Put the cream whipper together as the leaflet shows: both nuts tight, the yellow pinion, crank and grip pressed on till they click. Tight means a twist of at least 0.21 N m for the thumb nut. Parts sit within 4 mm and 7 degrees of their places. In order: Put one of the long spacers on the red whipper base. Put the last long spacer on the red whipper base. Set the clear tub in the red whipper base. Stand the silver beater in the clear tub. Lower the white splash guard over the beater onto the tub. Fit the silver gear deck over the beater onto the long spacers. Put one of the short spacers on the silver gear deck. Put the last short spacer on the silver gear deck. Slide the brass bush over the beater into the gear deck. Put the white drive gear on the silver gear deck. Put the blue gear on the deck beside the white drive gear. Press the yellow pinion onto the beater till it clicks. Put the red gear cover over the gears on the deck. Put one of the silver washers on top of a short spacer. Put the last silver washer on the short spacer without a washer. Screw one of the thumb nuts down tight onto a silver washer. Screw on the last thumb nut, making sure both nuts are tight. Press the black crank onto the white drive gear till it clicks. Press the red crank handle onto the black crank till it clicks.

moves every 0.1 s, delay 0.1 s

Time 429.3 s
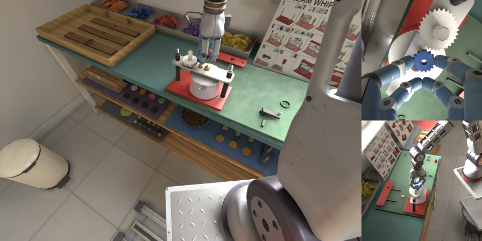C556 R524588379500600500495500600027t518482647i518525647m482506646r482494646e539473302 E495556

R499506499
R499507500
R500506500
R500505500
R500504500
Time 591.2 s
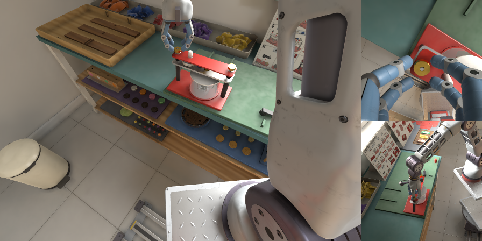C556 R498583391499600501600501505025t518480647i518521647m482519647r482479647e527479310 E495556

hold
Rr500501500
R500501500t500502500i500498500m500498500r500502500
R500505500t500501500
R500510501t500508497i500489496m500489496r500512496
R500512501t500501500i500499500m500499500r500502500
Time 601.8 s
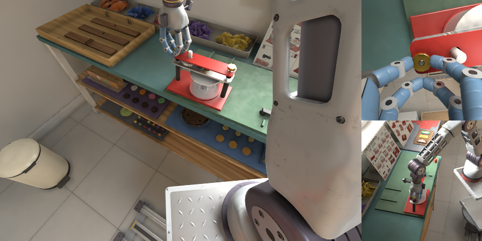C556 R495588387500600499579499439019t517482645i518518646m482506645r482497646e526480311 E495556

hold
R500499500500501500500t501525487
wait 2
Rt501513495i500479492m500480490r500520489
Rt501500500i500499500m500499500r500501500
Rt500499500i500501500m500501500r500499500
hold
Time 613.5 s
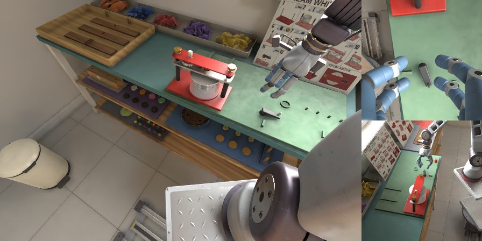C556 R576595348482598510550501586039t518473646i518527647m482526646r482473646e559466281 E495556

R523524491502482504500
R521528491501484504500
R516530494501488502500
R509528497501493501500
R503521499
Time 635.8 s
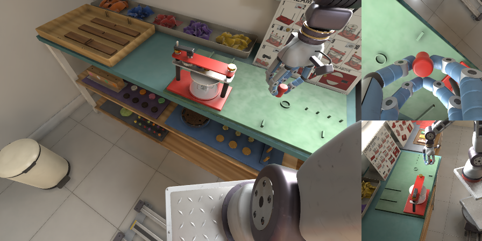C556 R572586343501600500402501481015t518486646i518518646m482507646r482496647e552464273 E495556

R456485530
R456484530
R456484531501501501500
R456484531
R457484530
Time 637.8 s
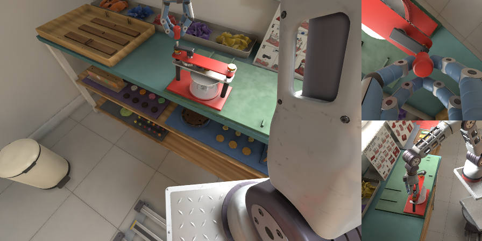C556 R497573395500600501401500483015t518486646i518518646m482507646r482496647e528479310 E495556

hold
R500504500t500511495i500482493m500483492r500518491
R501507500t500520490i500470485m500472483r500529481
R501508500t500527484i500461476m500463473r500537471
R500506499r500537471
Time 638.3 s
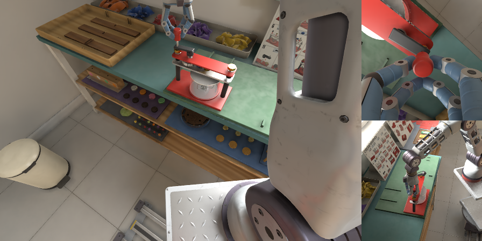C556 R498575395499600501401500483014t518487646i518517646m482506646r482497646e528479310 E495556

R500505500t500527485i500461477m500463473r500537472
R500504500
hold
hold
hold
R500506500
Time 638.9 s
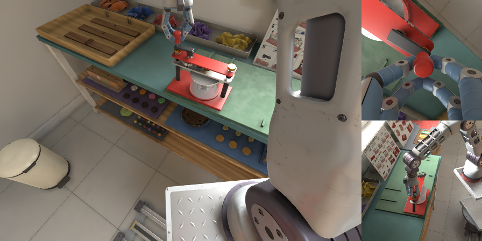C556 R498577395499600501401500483013t518487646i518517646m482506646r482497646e528480311 E495556

R499511500
R499511500
R500508499
hold
hold
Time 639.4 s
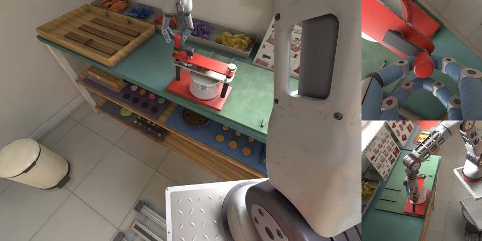C556 R497581394499600501401500483013t518488646i518517646m482506646r482497646e527480312 E495556

R501501500
R501499500
R500497500
R500496500
hold
R500498500
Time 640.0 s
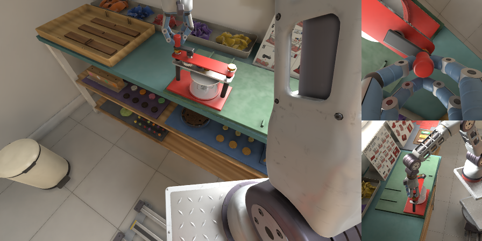C556 R497580394500600501401500483013t518487646i518517646m482506646r482497646e527480312 E495556

hold
hold
R500502500
R500503500
hold
R500501500
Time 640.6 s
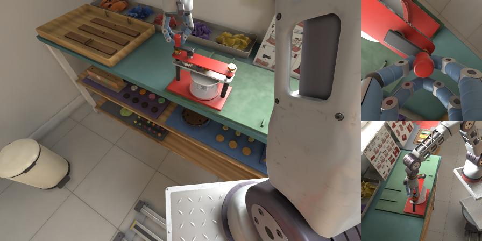C556 R498580394499600501401500483013t518487646i518517646m482506646r482497646e527480312 E495556

hold
hold
Rt500520490i500468484m500470482r500530481
Rt500507497i500488496m500489495r500511495
Rt500499500i500500501m500500501r500500501
R500500500i500501500m500501500r500500499
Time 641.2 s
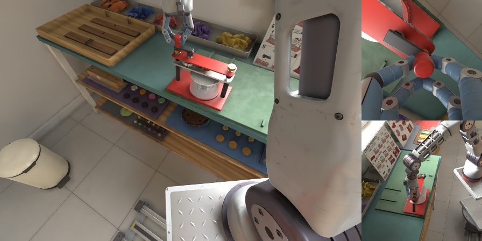C556 R498580394499600501401500483014t518487646i518517646m482506646r482496646e527480312 E495556

R500497500r500500499
R500494500t500499500i500500499m500500499r500500499
R500489500t500498499i500502499m500502499r500498499
R500484500t500493500i500506500m500508500r500492500
R500485500t500488500i500510500m500514500r500485500
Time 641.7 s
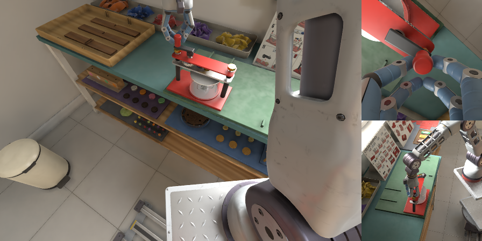C556 R498578394499600501401500483020t518484646i518520646m482509646r482494646e528480311 E495556

R500489500t500484500i500511500m500516500r500481500
R500494500t500492500i500507500
Rt500499500i500503500
Rt500504500i500499500
Ri500498500
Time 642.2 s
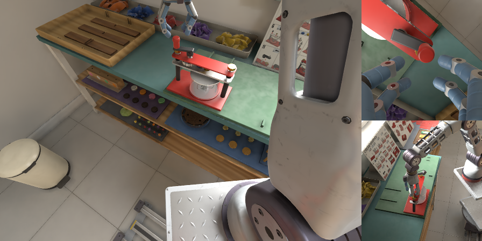C556 R498573394499600501401500483046t518469646i518531646m482526646r482475646e528479310 E495556

R500500499500499500500i500497500
R500500498499493500500i500497500
R499500497499487500500i500497500
R499500496500484500500
R500499494500483500500
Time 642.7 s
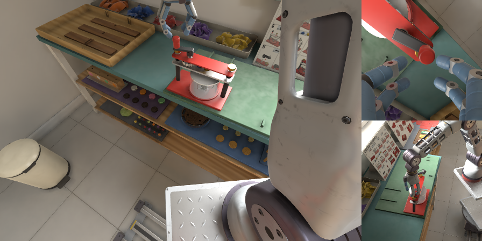C556 R497573394499600500404499473039t518472646i518528646m482527646r482473646e528479310 E495556

R500499494500482499500
R500500495500481499500
R500501495499482500500
R500503496499484500500
R500507498500490500500
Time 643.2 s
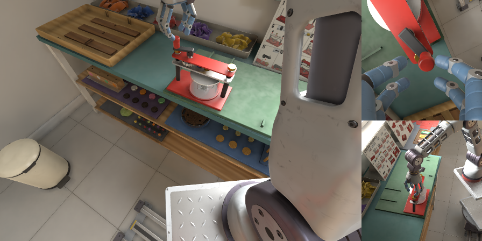C556 R497573391500600500418500443038t518472646i518527646m482527646r482473646e528477308 E495556

R500511500
R500508503
R500503505
R501501506
R501500507
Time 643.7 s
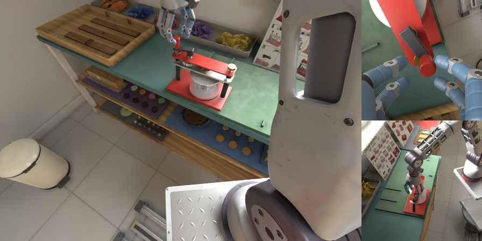C556 R497576391500600500424500435038t518472646i518527646m482527646r482473646e528478309 E495556

R501500506
R500500504
R500500502
hold
R499499499
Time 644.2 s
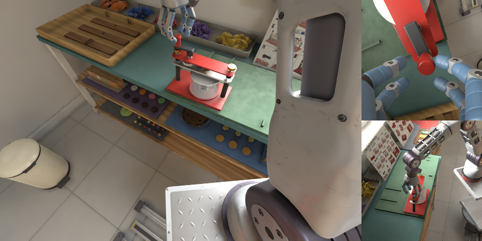C556 R498576394500600500424500436038t518472646i518527646m482527646r482473646e528480311 E495556

R498497498
R498491498
R499486499
R500488500
R501493500
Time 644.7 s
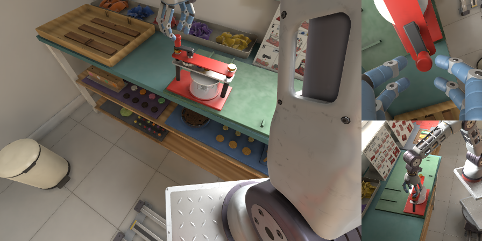C556 R497572393500600500424500436038t518472646i518527646m482527646r482473646e528479309 E495556

R500496500
R500498500
hold
hold
R500492499
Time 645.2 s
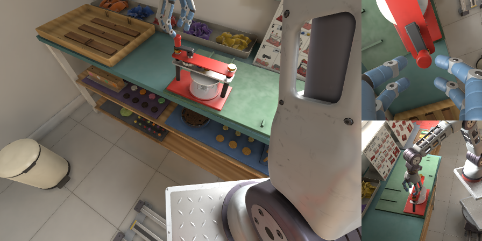C556 R497570393500600500424500436038t518472646i518527646m482527646r482473646e528478309 E495556

R501482496
R505473485
R510470474
R511472468
R510480470
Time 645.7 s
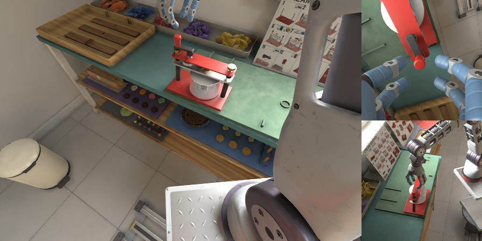C556 R500558385500600500424500436038t518473646i518527646m482527646r482473646e531474301 E495556

R508487478
R505492487
R502496494
hold
hold
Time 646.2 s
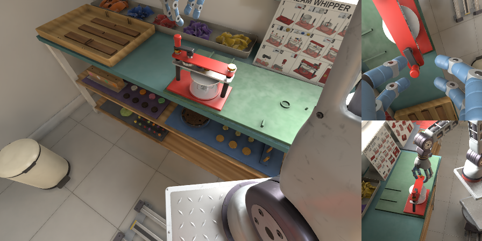C556 R503553377500600500423500436038t518473646i518527646m482527646r482473646e535469290 E495556

hold
hold
hold
hold
hold
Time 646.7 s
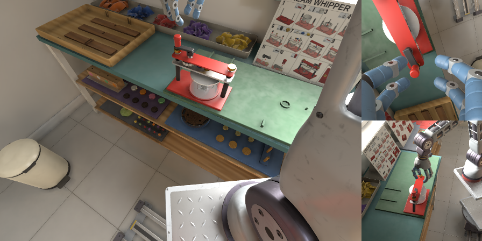C556 R503553377500600500424500436038t518473646i518527646m482527646r482473646e535469290 E495556

hold
hold
hold
hold
hold
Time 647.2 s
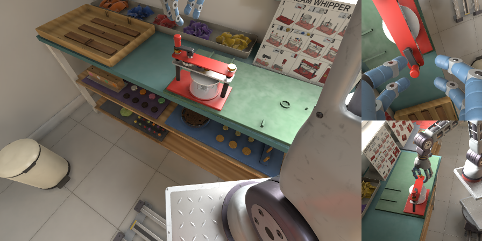C556 R503553377500600500424500436038t518473646i518527646m482527646r482473646e535469291 E495556

done
